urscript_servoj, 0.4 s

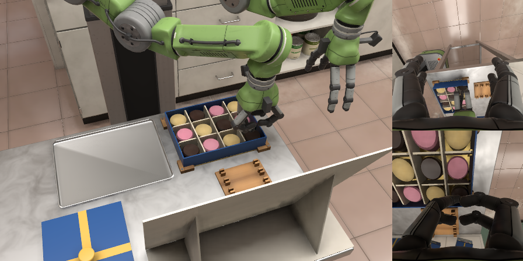R joints -48 38 10 58 131 134 86, 452 217 940, 0 0 -100, -5 100 0, 0, tips 0 0 147, 18 11 108, -18 11 108, -18 -11 109. L joints 29 -13 81 51 75 -165 -141, 448 401 1034, 0 0 -100, 99 -13 0, 126, tips 19 73 147, 18 -74 146, -18 -74 146, -18 74 146. Torso joints 782. Base. Camera 1014 -100 1630, -64 19 -75, 28 96 1
servoj([-0.8405, 0.6593, 0.1694, 1.0077, 2.2799, 2.3301, 1.5035]) # right
rq_move(255) # right
set_thumb([0.000, 0.000, 0.147]) # right
set_index([0.018, 0.011, 0.108]) # right
set_middle([-0.018, 0.011, 0.108]) # right
set_ring([-0.018, -0.011, 0.109]) # right
servoj([0.5022, -0.2280, 1.4100, 0.8858, 1.3107, -2.8810, -2.4573]) # left
rq_move(0) # left
set_thumb([0.019, 0.073, 0.147]) # left
set_index([0.018, -0.074, 0.146]) # left
set_middle([-0.018, -0.074, 0.146]) # left
set_ring([-0.018, 0.074, 0.146]) # left
set_torso([0.782])
set_base([0.000, 0.000, 0.0000])

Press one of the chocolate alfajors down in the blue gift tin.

servoj([-0.8408, 0.6657, 0.1441, 0.9993, 2.3132, 2.2794, 1.5374]) # right
set_middle([-0.018, 0.012, 0.109]) # right
